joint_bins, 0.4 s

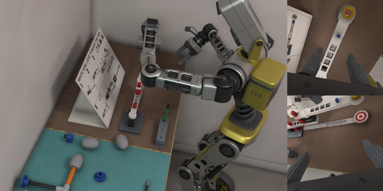R joints 25 21 -24 136 -132 96 -155, 383 -47 1009, 40 60 -69, 60 -74 -29, 108. L joints 86 24 -75 85 84 -96 4, 504 74 1021, 8 -9 -99, -82 -57 -1, 49. Torso joints 427. Base. Camera -270 1448 2219, 35 -64 -68, -82 -56 10

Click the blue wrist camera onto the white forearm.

128 128 128 128 128 128 128 250 119 179 139 177 131 124 159 120 128 128 128 128
